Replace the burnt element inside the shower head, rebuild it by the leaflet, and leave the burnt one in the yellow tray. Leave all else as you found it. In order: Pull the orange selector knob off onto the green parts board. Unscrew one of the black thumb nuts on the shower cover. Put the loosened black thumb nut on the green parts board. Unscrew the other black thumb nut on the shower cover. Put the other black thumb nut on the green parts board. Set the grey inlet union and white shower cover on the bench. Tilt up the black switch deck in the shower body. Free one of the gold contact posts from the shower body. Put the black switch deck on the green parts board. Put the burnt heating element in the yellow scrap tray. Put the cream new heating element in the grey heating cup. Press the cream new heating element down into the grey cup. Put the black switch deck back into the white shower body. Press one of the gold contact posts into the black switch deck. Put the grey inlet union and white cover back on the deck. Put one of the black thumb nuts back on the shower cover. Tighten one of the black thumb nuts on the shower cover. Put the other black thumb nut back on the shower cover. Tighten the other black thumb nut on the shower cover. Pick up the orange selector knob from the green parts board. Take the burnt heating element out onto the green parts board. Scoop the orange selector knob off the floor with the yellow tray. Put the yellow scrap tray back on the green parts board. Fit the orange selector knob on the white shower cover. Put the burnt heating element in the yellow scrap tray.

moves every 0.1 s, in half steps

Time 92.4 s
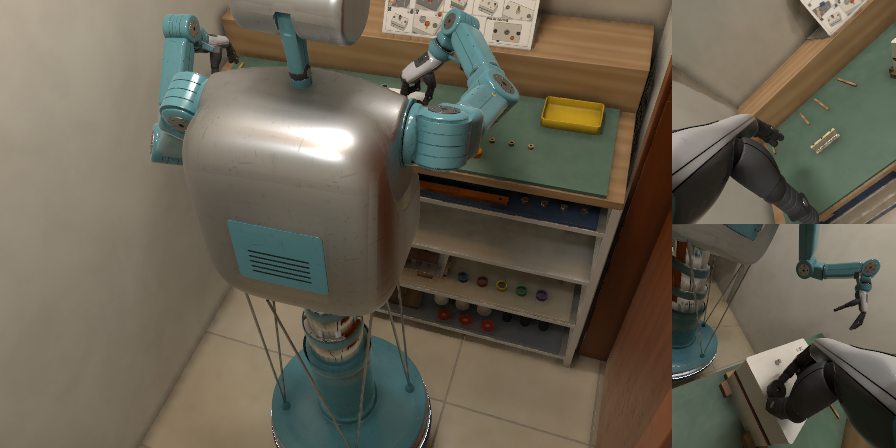C548 R526764585500600499400500499015t515526624i515568625m506544563e560716520 L401750616500600500467500405096t515512623i521394624m504394625e380742536

R499500498500544500500
R499500498500546500500
R500500500501550502500
R500500500501556502500i500499500
R499500498500558500500
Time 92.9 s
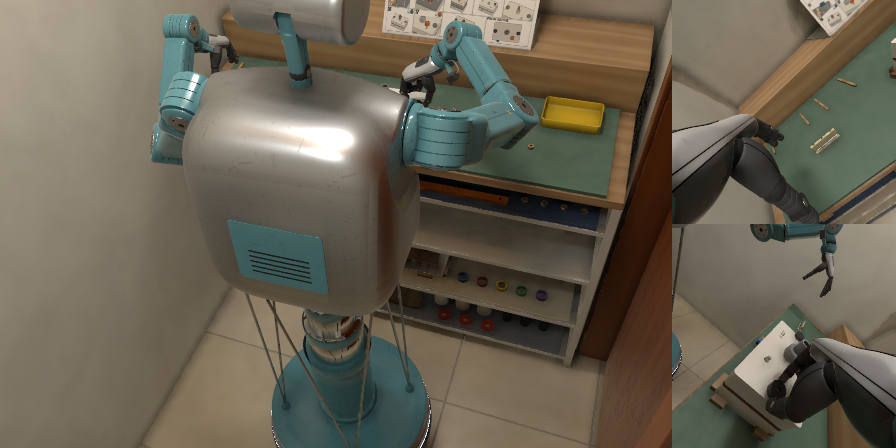C548 R526764585499600500409500541015t515526625i515568625m506544564e568723510 L401750616500600500467500405096t515512623i521394624m504394625e380742536

R499500498498560501500
R500500500499564503500
R502500499501564502500
R500500500501544502500
R500500500
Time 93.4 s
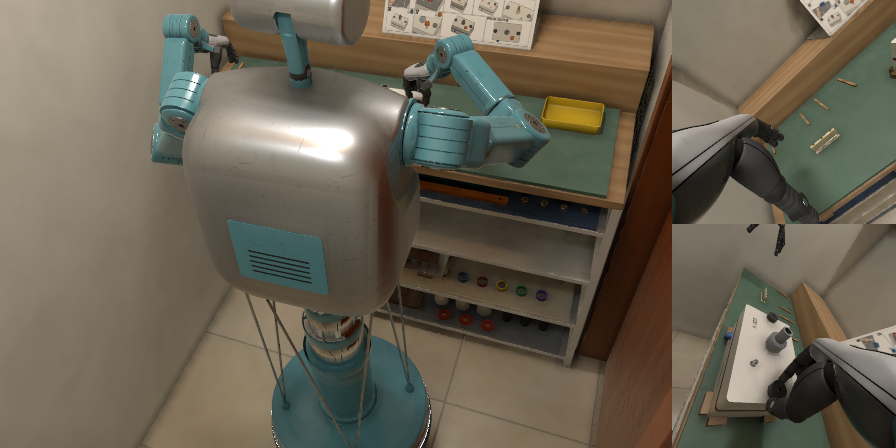C548 R526764585499600500441499581015t515526625i515568625m506544563e572728502 L401749615500600500467500405096t515512623i521394624m504394625e380742536

R500500500500504500500
Ri501499499
hold
hold
hold
Rt500502500i500503501m500499508
